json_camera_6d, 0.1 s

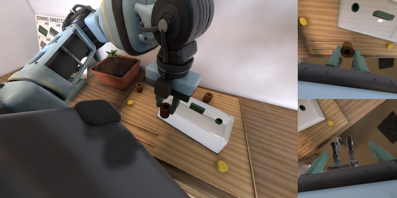R 238 118 73, 0 67 74, 70 53 -48, 110. L 50 21 316, 0 67 74, 81 44 -40, 35. Base. Head 46 48. Camera 404, 0 -67 -74
{"right": {"position": [0.238, 0.118, 0.073], "rotation": [0.717, -0.515, 0.470, 0.697, 0.529, -0.483], "gripper": 0.110}, "left": {"position": [0.050, 0.021, 0.316], "rotation": [0.592, -0.597, 0.542, 0.806, 0.435, -0.401], "gripper": 0.035}, "base": [0.000, 0.000, 0.000], "head": [0.798, 0.831]}

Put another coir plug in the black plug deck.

{"right": {"position": [0.238, 0.118, 0.073], "rotation": [0.717, -0.516, 0.470, 0.697, 0.529, -0.483], "gripper": 0.110}, "left": {"position": [0.020, 0.000, 0.332], "rotation": [0.470, -0.654, 0.593, 0.883, 0.344, -0.320], "gripper": 0.030}, "base": [0.000, 0.000, 0.000], "head": [0.798, 0.831]}
